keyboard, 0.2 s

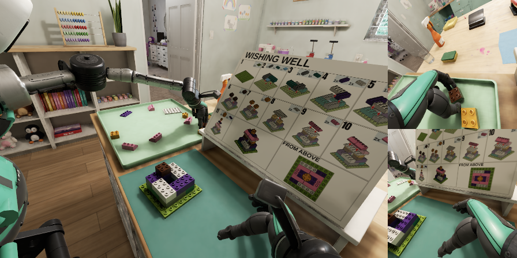R 109 329 233, -49 72 50, 72 0 70, 96, tips 15 -12 123, 21 106 124, 4 106 125, -13 107 122, -28 104 102. L 54 370 726, 10 99 -3, -31 0 -95, 38, tips 15 -20 124, 24 -73 126, 6 -73 125, -10 -40 66, -21 -39 60. Camera 393, 2 48 88, 100 -4 0

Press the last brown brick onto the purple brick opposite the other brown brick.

L> r1 x10 thumb 0 -2 0 index 0 4 0 middle 0 2 0
